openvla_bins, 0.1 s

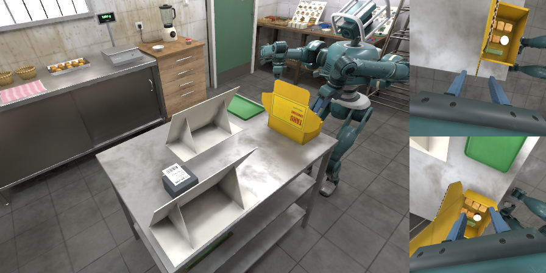R 404 -279 1319, 6 89 45, 30 -44 84, 50. L 522 -131 1056, -10 68 73, 81 -37 45, 50. Base. Camera 1634, -6 -80 -60

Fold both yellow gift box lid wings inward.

116 127 122 128 155 135 117 128 128 128 128 128 128 116 128 128 128
